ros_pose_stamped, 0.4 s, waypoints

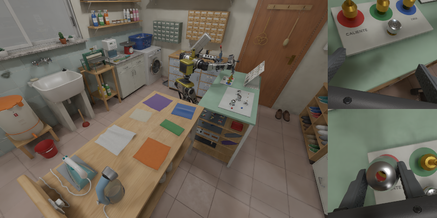R 594 -310 981, 18 -37 -91, -90 -45 0, 46. L 519 -142 952, -11 -77 -63, -99 14 0, 110. Base. Camera -1332 -1322 1797, 44 64 -63, 83 -56 1
right_pose: {position: {x: 0.5940, y: -0.3098, z: 0.9809}, orientation: {x: 0.831, y: -0.515, z: 0.177, w: 0.111}}
right_gripper: {position: 0.0463}
left_pose: {position: {x: 0.5192, y: -0.1418, z: 0.9518}, orientation: {x: 0.590, y: -0.683, z: 0.282, w: 0.325}}
left_gripper: {position: 0.1100}
base: {forward: 0.0000, left: 0.0000, turn_left: 0.000}

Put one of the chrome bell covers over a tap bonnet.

right_pose: {position: {x: 0.5937, y: -0.3108, z: 0.9483}, orientation: {x: 0.832, y: -0.515, z: 0.178, w: 0.111}}
right_gripper: {position: 0.0418}
left_pose: {position: {x: 0.5192, y: -0.1418, z: 0.9517}, orientation: {x: 0.590, y: -0.683, z: 0.282, w: 0.325}}
